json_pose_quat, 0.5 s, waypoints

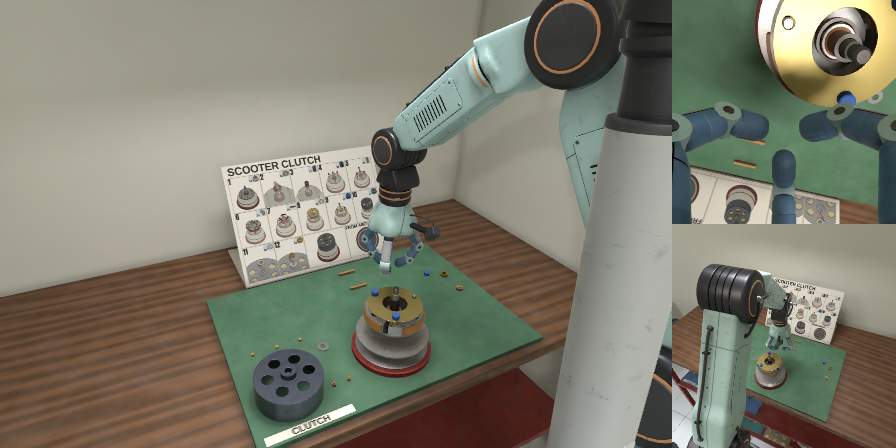R 442 59 160, 0 0 -100, 18 98 0, 25, tips 0 -20 133, 18 10 132, -18 10 133. Base. Camera -172 471 654, 79 -38 -48, -42 -91 1
{"arm": {"position": [0.442, 0.059, 0.160], "rotation": [0.001, 0.089, 0.996, 0.002], "gripper": 0.025, "thumb": [0.000, -0.020, 0.133], "index": [0.018, 0.010, 0.132], "middle": [-0.018, 0.010, 0.133]}, "base": [0.000, 0.000, 0.000]}

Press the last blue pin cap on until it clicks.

{"arm": {"position": [0.538, -0.100, 0.110], "rotation": [0.001, -0.025, 1.000, -0.002], "thumb": [0.000, -0.021, 0.133], "index": [0.018, 0.011, 0.132]}}
